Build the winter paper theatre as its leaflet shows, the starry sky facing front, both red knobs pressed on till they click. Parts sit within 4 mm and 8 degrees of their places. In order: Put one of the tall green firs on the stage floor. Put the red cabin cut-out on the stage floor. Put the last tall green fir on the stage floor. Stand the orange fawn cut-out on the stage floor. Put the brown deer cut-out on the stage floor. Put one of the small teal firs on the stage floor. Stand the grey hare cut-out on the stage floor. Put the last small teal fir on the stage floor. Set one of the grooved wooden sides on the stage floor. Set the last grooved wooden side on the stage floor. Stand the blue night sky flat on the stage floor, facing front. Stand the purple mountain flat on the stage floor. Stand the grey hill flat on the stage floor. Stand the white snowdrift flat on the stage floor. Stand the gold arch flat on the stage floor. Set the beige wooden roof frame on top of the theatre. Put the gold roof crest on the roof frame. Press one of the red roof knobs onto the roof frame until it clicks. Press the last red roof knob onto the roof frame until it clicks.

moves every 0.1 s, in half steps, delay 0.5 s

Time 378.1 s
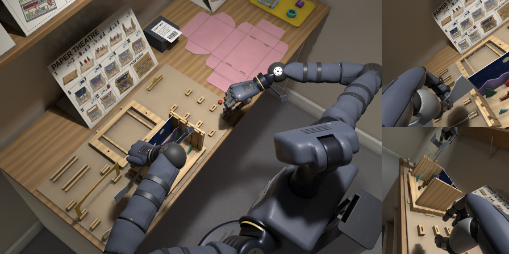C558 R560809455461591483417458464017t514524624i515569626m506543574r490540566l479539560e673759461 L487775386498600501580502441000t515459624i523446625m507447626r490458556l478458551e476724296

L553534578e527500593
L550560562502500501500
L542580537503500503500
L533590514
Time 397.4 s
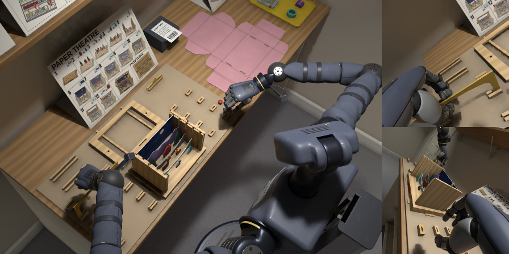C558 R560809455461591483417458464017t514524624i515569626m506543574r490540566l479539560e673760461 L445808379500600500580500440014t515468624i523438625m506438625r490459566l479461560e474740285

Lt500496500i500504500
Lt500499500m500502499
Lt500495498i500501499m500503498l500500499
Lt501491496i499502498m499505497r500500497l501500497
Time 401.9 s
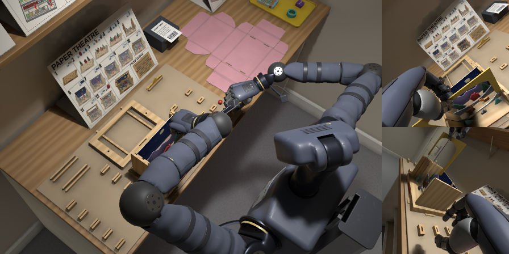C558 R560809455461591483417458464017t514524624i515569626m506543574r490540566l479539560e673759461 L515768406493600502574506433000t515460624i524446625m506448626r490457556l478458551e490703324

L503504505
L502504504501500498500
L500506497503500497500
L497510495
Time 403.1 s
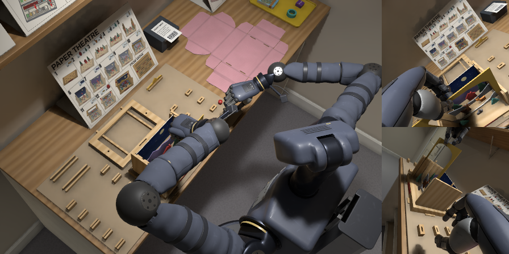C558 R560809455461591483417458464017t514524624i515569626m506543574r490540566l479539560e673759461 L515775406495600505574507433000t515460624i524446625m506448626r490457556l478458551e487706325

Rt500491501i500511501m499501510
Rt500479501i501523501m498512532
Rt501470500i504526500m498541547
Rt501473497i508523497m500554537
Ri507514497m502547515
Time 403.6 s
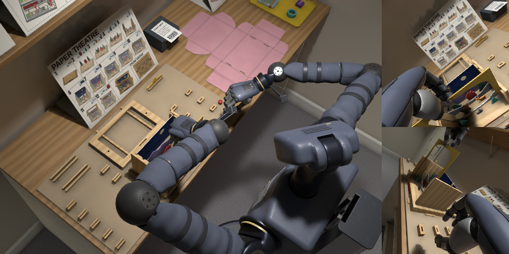C558 R560809455461591483417458464017t514524624i515569626m506543574r490540566l479539560e673759461 L515776406495600504574507433000t515460624i524446625m506448626r490457556l478458551e487707326

Rm502526501
hold
Rm500504500
hold
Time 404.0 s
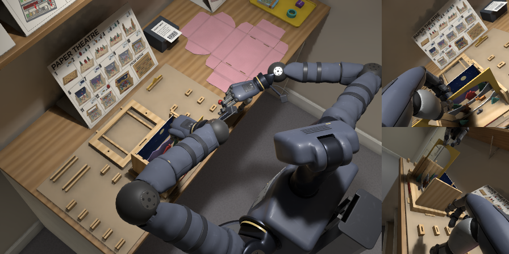C558 R560809455461591483417458464069t515499625i518596627m504569619r490540566l479539560e673759461 L515776406495600504574506433000t515460624i524446625m506448626r490457556l478458551e487707326

hold
hold
hold
hold
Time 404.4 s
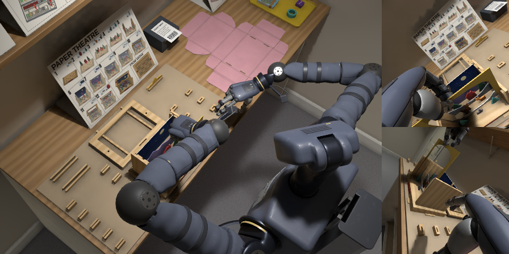C558 R560809455461591483417458464096t515488623i523606624m506607625r490540566l479539560e673759461 L515776406495600504574507433000t515460624i524446625m506448626r490457556l478458551e487707326

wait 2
L500502500
L501512498
L503526497e501502508
L501544498
L501560498
L500568500
L500566500
L500556500
L501544498e498518522
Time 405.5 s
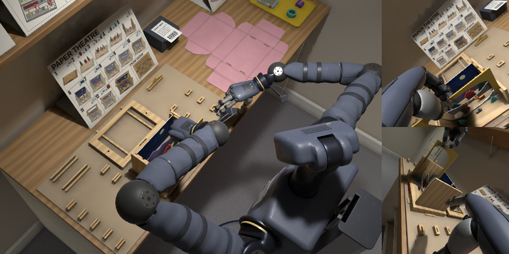C558 R560809455461591483417458464096t515488623i523606624m506607625r490540566l479539560e673759461 L515778406495600504574506433000t515460624i524446625m506448626r490457556l478458551e487707327

L501540498
L500540500t500495498
L500526500t500498500i500501500m500501500
Lt500501500i500499500m500499500
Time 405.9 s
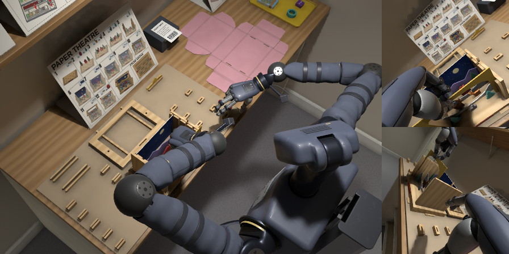C558 R560809455461591483417458464096t515488623i523606624m506607625r490540566l479539560e673759461 L515792406495600504574506433000t515460624i524446625m506448626r490457556l478458551e485714333

Lt500502500i500498500m500497500
Lt500503500i500496500m500496500
Lt500504500i500495500m500496500
Lm500494500r500500503l500502504
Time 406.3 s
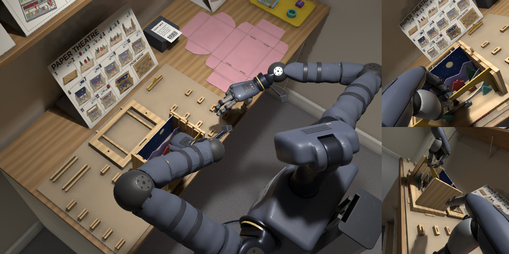C558 R560809455461591483417458464096t515488623i523606624m506607625r490540566l479539560e673759461 L515802406495600504574507433000t515460624i524446625m506448626r490457556l478458551e484718337

Lt500503500r500501504l500501503
Lr500502507l501502505
Lr500501504l501500503
R496500502500498500500t500510502i500492501m500496500 L498496499r500500503l500500503
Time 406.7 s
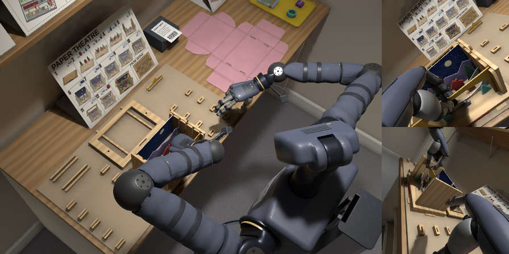C558 R560809455461591483417458464096t515488623i523606624m506607625r490540566l479539560e673759461 L515803406495600504574507433003t515463624i524444625m506445626r490457556l478458551e484719338

R471502510504492495500t500518502i500484501m500488500 L498480499r500500502l500500502
R444506521508488491500t500516501i500486501m500488500 L497462500502502501500r500500502
R419510526509486489500t500512500i501488500m500488500 L478452498506510502500r500500502l500500501
R406512523509484489500t500512500i501488500m500488500 L457448493509522505500l500500501e482482415
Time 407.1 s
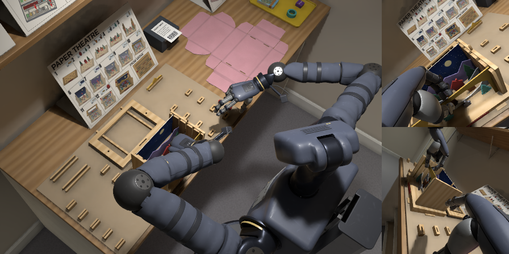C558 R560809455461591483417458464096t515488623i523606624m506607625r490540566l479539560e673759461 L515803406495600504574507433012t515466624i524440625m506439626r490459560l478460555e484719338

R399512518509482489500t500514500i500489500m500488500 L441452471512528505500r500501501e473496379
R401512516510484491500t500506500i500489500m500488500 L432460451515532504500t500504500i500495500m500496499e470518348
R402512515510484491500t500503500i500495500m500489500e380498525 L430470434516534506500t500510500i500490500m500491499e480540327
R402512512510484491500t500502500i500496500m500495500e381512515 L432478425515534507500m500492500l501501501e498554324
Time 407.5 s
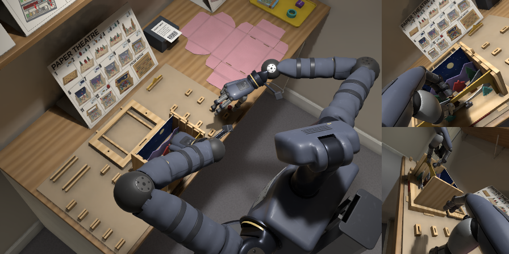C558 R554810458465592484417462459076t515503625i523592625m506596625r490540566l479539560e665756468 L515799406495600505573507432012t515467624i524440625m506439626r490459564l478460558e484717336

R402516512509484489500m500496500 L436486421513534506500e517570324
R403514513509486489500t499500500m500499500 L440492419513532506500e532590334
R411514510510486491500t500505499i500497499m500496499r500500499l500500498 L447498422513530506500e544592360
R421512507509488492500t500502500i500499500m500499500r500500501l501500500 L454502428512526505500
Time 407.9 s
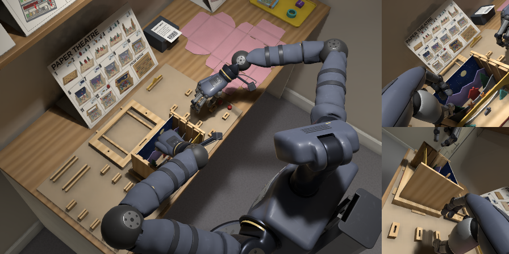C558 R533813462475596486421472446048t515517625i524577626m506581625r490540566l479539560e637750479 L503788401493599515558516420014t515468624i524439625m506438625r490460566l478460559e479716310

R425512508508488494500i500501500r500500501 L461506431511526506500
R427514507509488492500l500500501 L470512433511526506500
R425516503509486492500 L474520434511526506500
R431514492508486491500 L486532436511526506500
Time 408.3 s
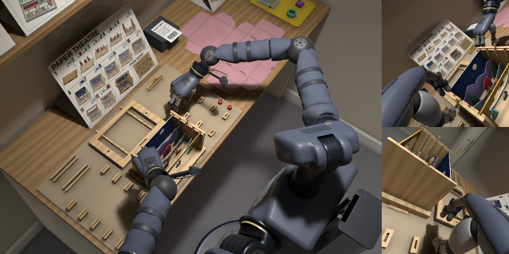C558 R511817465485598490426482435041t515518625i524574626m506574625r490540566l479539560e609751480 L489785384494596527535527410031t515476624i524430625m506431625r490460566l479461560e482732272

R443514484509486489500 L500540443509526505500e548544462
R468508489508490494500 L505528465507520504500
R491502498504496498500 L505510488
R502502504
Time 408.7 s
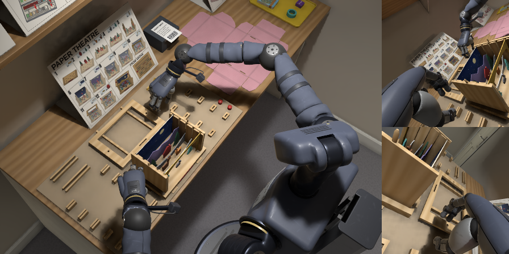C558 R494820467492600495433491427038t515520625i524573625m506573625r490540566l479539560e586755473 L481786369497593537516537408031t515477624i524430625m506431625r490460566l479461560e494750250

hold
hold
R503504500
R508510499
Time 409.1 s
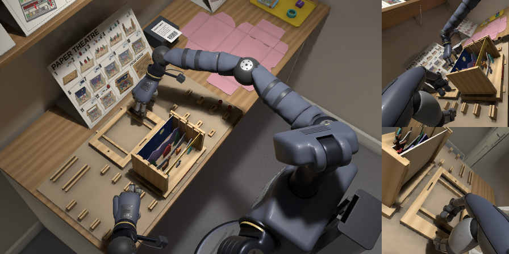C558 R482822464500600500440499420038t515520625i524574625m506573625r490540566l479539560e567759461 L480793357501590544499544410031t515477624i524430625m506431625r490460566l479461560e504761241

R508520499
R504530501
R500534500
R498534499
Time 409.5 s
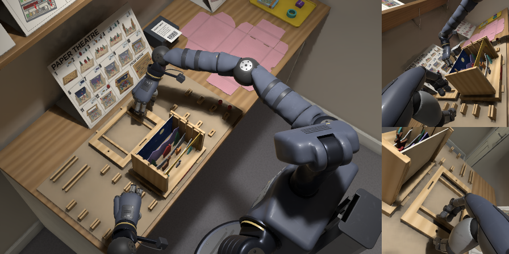C558 R482823464500600500440500420038t515520625i524574625m506573625r490540566l479539560e567759461 L480793358501590544497544410031t515477624i524430625m506431625r490460566l479461560e505761241

R500526500
R502516501
hold
hold
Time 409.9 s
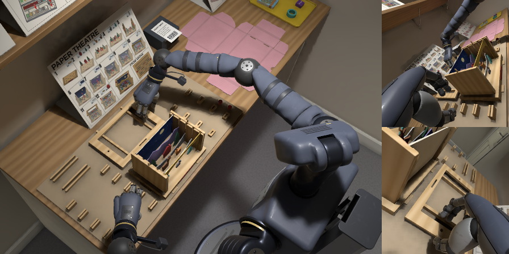C558 R484827464500600500440500420038t515520625i524574625m506573625r490540566l479539560e568761462 L480793358501590544497544410031t515477624i524430625m506431625r490460566l479461560e505761241

Rt500503500i500498500m500498500
Rt500506500i500495500m500495500
R500500500
Rt500505500i500495500m500495500
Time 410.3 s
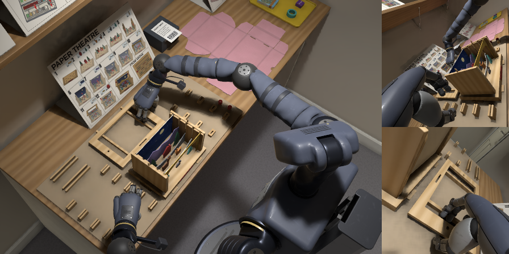C558 R483833464500600500440500420038t515520625i524574625m506573625r490540566l479539560e567765461 L480793358501590544497544410031t515477624i524430625m506431625r490460566l479461560e505761241

Rt500505500i500495500m500495500
Rt500505500i500495500m500498500
Rt500504499i500498500m500498499
Rt501518495i499493498m500492497r500500498l500500498
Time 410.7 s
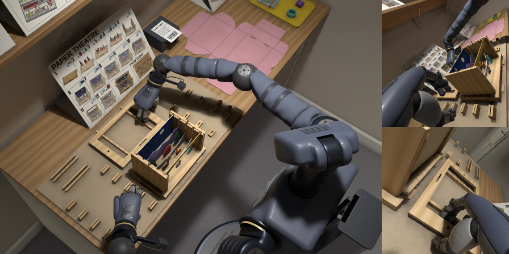C558 R483833464499600500440500420033t515523625i524572625m506571625r490540566l479539560e567765461 L480793358501590544497544410031t515477624i524430625m506431625r490460566l479461560e505761241

Rt503530488i498486495m500486494r500500497l501500497
Rt504534485i497483494m499483493r500500497
Rr500500497l501501497 L500500500
Rt504534486i498482494m499482493r500500497
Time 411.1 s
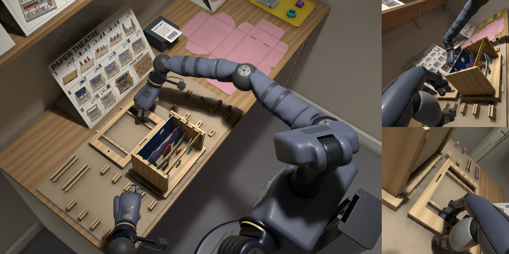C558 R483833464499600500440500420025t515527625i524567626m506567625r490540566l479539560e567765461 L480793358501590544497544410031t515477624i524430625m506431625r490460566l479461560e505761241

Rr500500497l500500498
Rr500500497l500500498
hold
R500492500t504534485r500501497l500501498
R500484500
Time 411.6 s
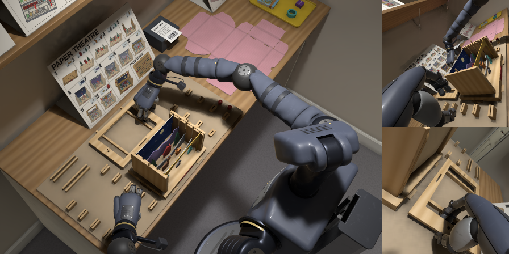C558 R483833464499600500440500420022t515529624i523566625m505566625r490540563l479539556e567765461 L480793358501590544497544410031t515477624i524430625m506431625r490460566l479461560e505761241

R499476502
R499470502m500482492r499501499l500501499
R496456502
R493442505
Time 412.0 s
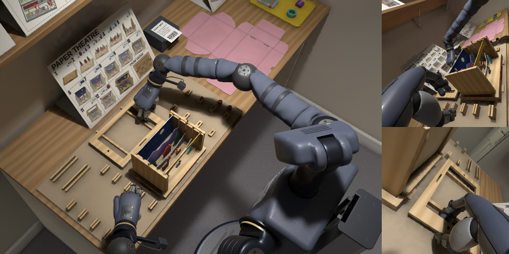C558 R483833464499600500440500420022t515529624i524566625m506566625r491540559l479540554e567765461 L480793358501590544497544410031t515477624i524430625m506431625r490460566l479461560e505761241

R495432503r500501499l500500499
R500426500499500502500e508456506 Le500500500
R507424495
R512424492
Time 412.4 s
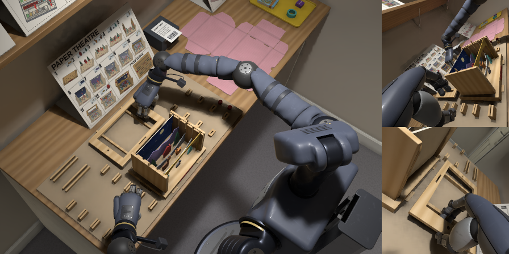C558 R483828465500600500440500420022t515529624i524566625m506566626r490541557l478541552e567763461 L480793358501590544497544410031t515477624i524430625m506431625r490460566l479461560e504761241

R520426485
R529430480499500502500e545450524
R537436474
R542442468
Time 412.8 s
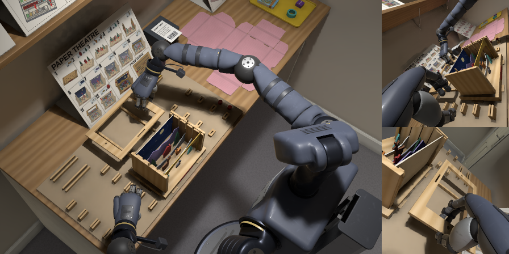C558 R482814465499600500440500420022t515529624i524566625m507566626r490542556l478541551e568755462 L480793358501590544498544410031t515477624i524430625m506431625r490460566l479461560e505761241

R548452464500500500500
R550458461
R556466458499500502500e561468517
R560474456e564468514
